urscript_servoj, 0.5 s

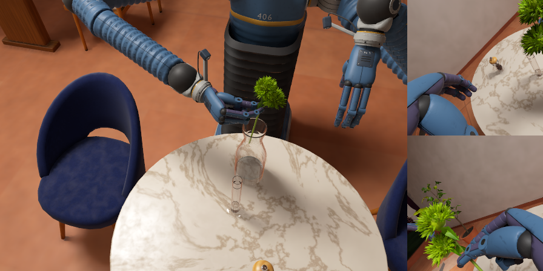R joints 114 43 -106 112 129 5 56, 717 73 343, -19 97 -11, 98 19 1, 0, tips 17 28 145, 15 44 142, 6 37 74, -10 36 58. L joints 82 44 -34 117 61 -115 48, 672 272 371, 0 0 -100, -100 0 0, 116, tips 15 27 139, 23 -111 142, 6 -111 142, -11 -112 137. Torso joints 232. Camera 1329 116 1003, -59 -19 -79, -27 96 -4
servoj([1.9924, 0.7501, -1.8532, 1.9518, 2.2444, 0.0885, 0.9755]) # right
rq_move(255) # right
set_thumb([0.017, 0.028, 0.145]) # right
set_index([0.015, 0.044, 0.142]) # right
set_middle([0.006, 0.037, 0.074]) # right
set_ring([-0.010, 0.036, 0.058]) # right
servoj([1.4272, 0.7621, -0.5897, 2.0395, 1.0601, -2.0068, 0.8332]) # left
rq_move(0) # left
set_thumb([0.015, 0.027, 0.139]) # left
set_index([0.023, -0.111, 0.142]) # left
set_middle([0.006, -0.111, 0.142]) # left
set_ring([-0.011, -0.112, 0.137]) # left
set_torso([0.232])

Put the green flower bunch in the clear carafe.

servoj([1.7026, 0.8038, -1.6589, 1.9569, 2.1021, 0.0681, 0.9461]) # right
set_thumb([0.015, 0.034, 0.145]) # right
set_index([0.016, 0.038, 0.140]) # right
set_middle([0.006, 0.037, 0.071]) # right
set_ring([-0.009, 0.035, 0.058]) # right
